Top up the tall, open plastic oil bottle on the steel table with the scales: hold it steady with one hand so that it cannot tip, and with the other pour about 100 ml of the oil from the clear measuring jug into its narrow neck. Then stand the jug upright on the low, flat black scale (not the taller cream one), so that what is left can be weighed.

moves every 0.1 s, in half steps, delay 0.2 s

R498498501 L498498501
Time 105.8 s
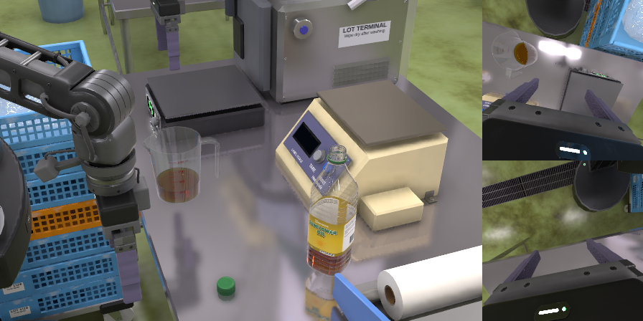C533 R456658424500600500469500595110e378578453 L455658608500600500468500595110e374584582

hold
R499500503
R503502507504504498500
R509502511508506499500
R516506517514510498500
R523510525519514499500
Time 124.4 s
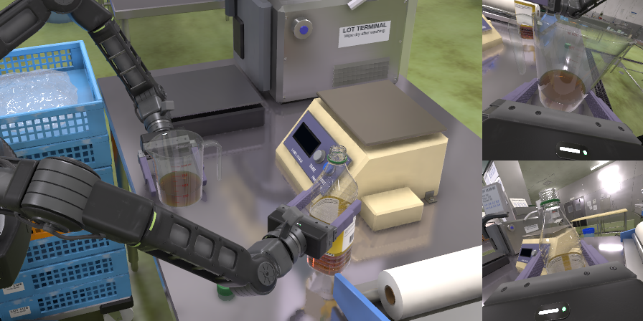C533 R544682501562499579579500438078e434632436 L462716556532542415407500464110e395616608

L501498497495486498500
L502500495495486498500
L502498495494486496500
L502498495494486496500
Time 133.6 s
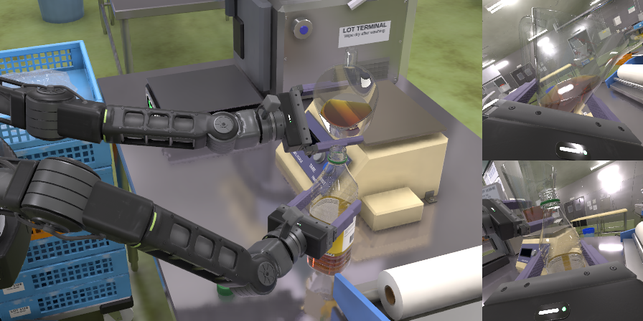C533 R544682501562500579579500438078e434632436 L555656536597497524520566427107e405650528

hold
hold
hold
L494496500502500499500
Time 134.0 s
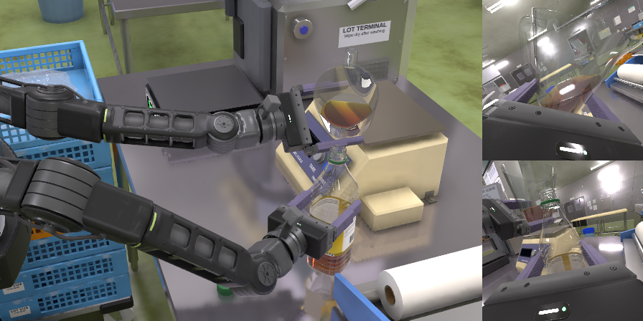C533 R544682501562500579579500438078e434632436 L555656536597497524520566427107e405650528

L494494500504500498500
L495494498504500498500
L495496498504498498500
L492496497506498498500
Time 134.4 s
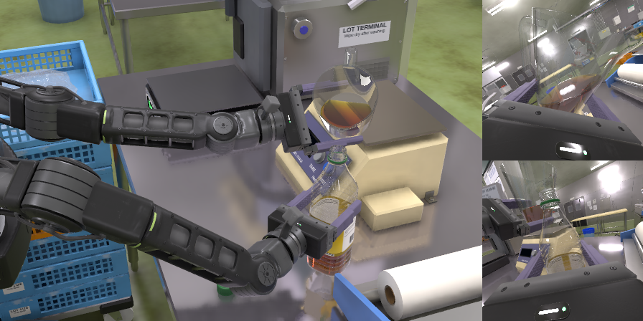C533 R544682501562499579579500438078e434632436 L555656536597496524520567429107e404650528

L492494497507498497500
L492492497507498497500
L493492499506500498500
L493492499506500500500
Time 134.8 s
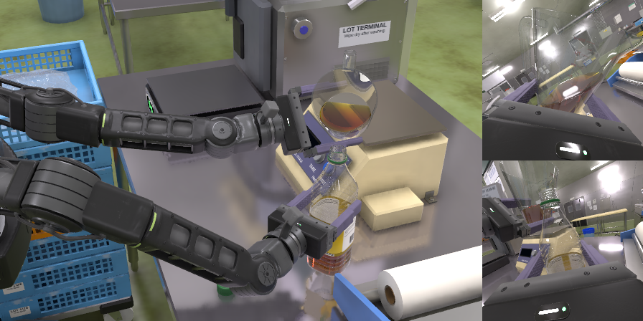C533 R544682501562499579579500438078e434632436 L554655535597494525522571433107e404651527

L493492499508498499500
L492490497507498497500
L493492499506498498500
L493492499506498498500
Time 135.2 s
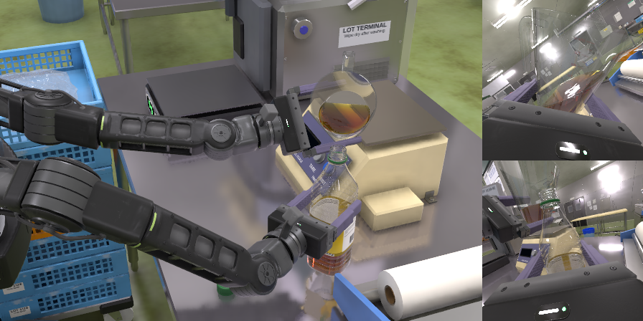C533 R544682501562499579579500438078e434632436 L554654534596491525523574437107e404651527

L494494500506500498500
L496494500504500498500
L496494502502500499500
L494494502
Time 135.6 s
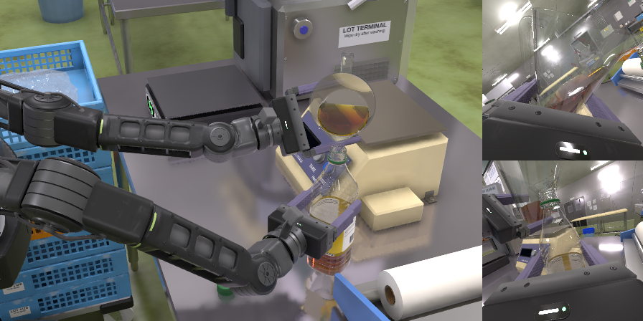C533 R544682501562499579579500438078e434632436 L553653534596489525524576440107e403652526

hold
hold
hold
hold
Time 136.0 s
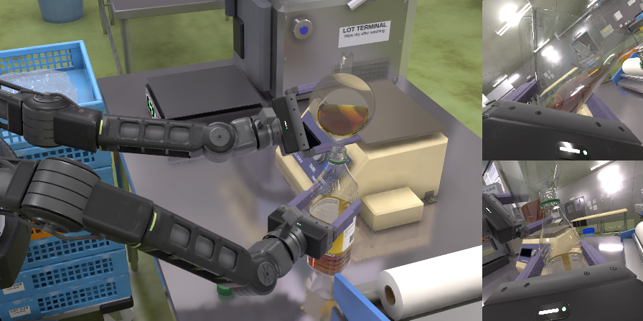C533 R544682501562499579579500438078e434632436 L553653534596489525525577441107e403652526

hold
L494494502
hold
hold
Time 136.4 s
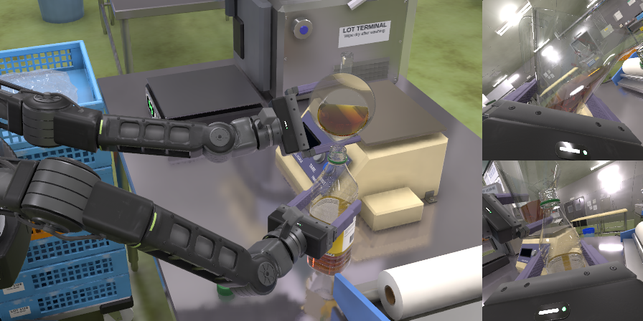C533 R544682501562499579579500438078e434632436 L553653534596489525525577441107e403652526

hold
hold
L497496503
hold
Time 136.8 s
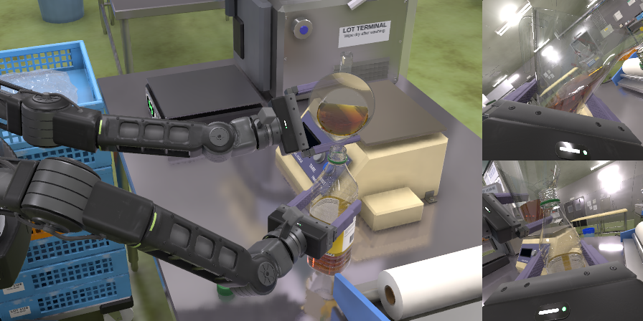C533 R544682501562499579579500438078e434632436 L553653534596489525525577441107e403652525

hold
hold
hold
hold
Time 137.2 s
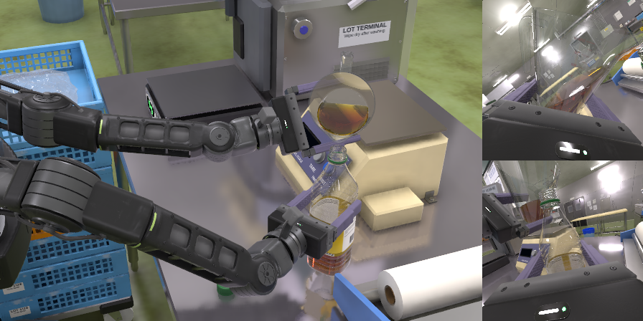C533 R544682501562499579579500438078e434632436 L553653534596489525525577441107e403652526

hold
hold
hold
hold
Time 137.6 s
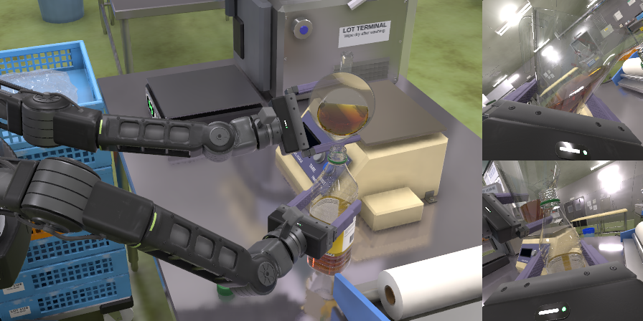C533 R544682501562499579579500438078e434632436 L553653534596489525525577441107e403652526

hold
L494496502502500499500
L494494502
hold
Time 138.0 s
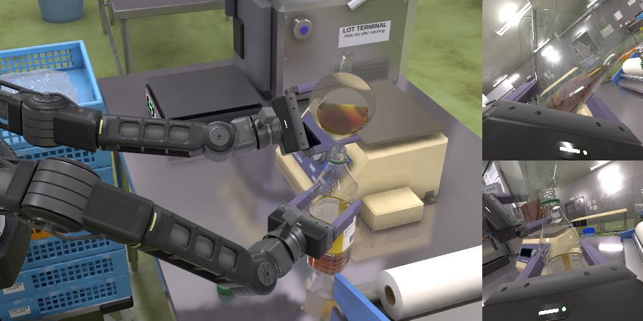C533 R544682501562499579579500438078e434632436 L553653534596489525525577441107e403652526

L497494503
L497494503502500499500
L497494503
L496494502502500499500
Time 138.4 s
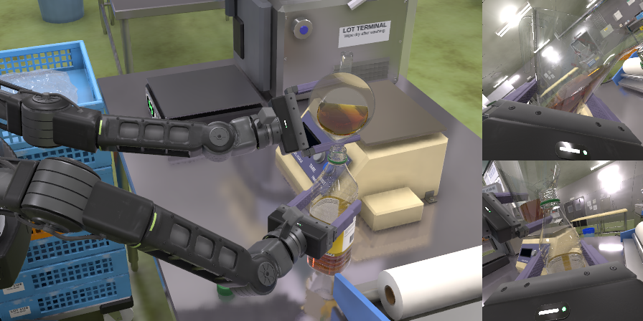C533 R544682501562499579579500438078e434632436 L553653534596488525525578442107e403652525

hold
L496494502502500499500
L497494503
L497494503501500497500
